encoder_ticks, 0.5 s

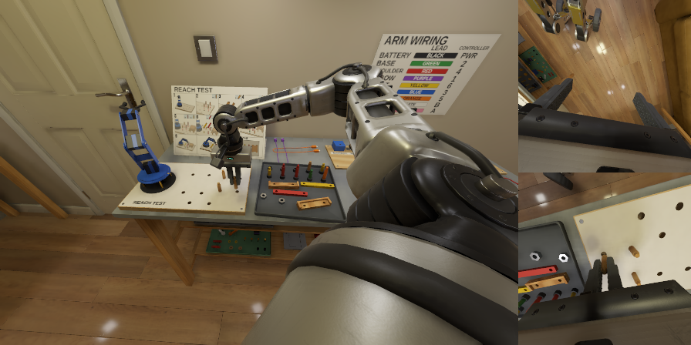R joints 105 62 -117 102 -86 75 -91, 434 -324 71, 0 0 -100, 78 62 0, 10. L joints 20 113 20 124 -46 109 -139, 236 327 343, 0 0 -100, 0 100 0, 110. Torso joints 372. Base. Head -48 40. Camera 97 -64 455, 51 -57 -64, -75 -67 0
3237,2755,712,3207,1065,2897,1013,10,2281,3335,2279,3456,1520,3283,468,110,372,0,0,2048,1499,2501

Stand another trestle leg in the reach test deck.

3226,2758,709,3207,1057,2885,1012,0,2281,3335,2279,3456,1520,3283,468,110,372,0,0,2048,1499,2501
